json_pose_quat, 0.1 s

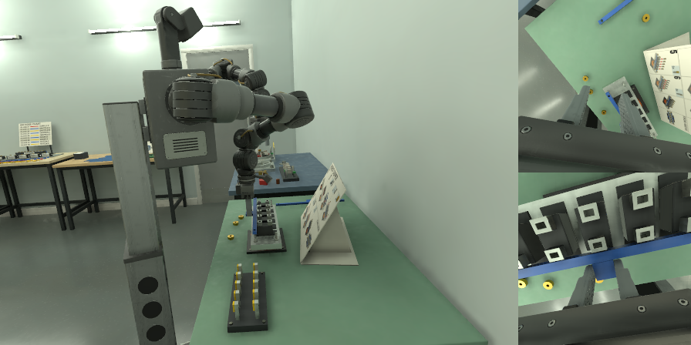R 281 25 132, 0 0 -100, -34 -94 0, 29. L 448 270 361, 0 0 -100, 43 -90 0, 44. Base. Camera -49 -1048 552, 33 92 -23, 94 -35 -6
{"right": {"position": [0.281, 0.025, 0.132], "rotation": [0.001, 0.985, -0.170, 0.002], "gripper": 0.029}, "left": {"position": [0.448, 0.270, 0.361], "rotation": [0.001, 0.976, 0.218, -0.001], "gripper": 0.044}, "base": [0.000, 0.000, 0.000]}

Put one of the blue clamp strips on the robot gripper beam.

{"right": {"position": [0.281, 0.024, 0.126], "gripper": 0.000}}
